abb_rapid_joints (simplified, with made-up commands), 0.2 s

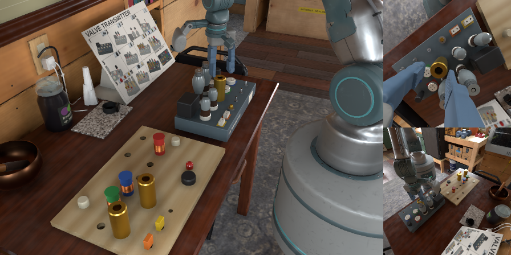R joints 20 33 106 0 40 18, 533 -187 164, 0 -1 -100, 61 79 0, 47. Torso joints 184. Camera -32 693 696, 48 -64 -59, -80 -60 0
MoveAbsJ [20.3,33.4,105.8,-0.4,40.3,17.6], v10, fine, tool0;
g_MoveTo 47.5;
Set_torso [183.5];

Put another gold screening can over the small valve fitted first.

MoveAbsJ [17.4,28.4,107.3,-0.4,43.9,19.9], v300, fine, tool0;
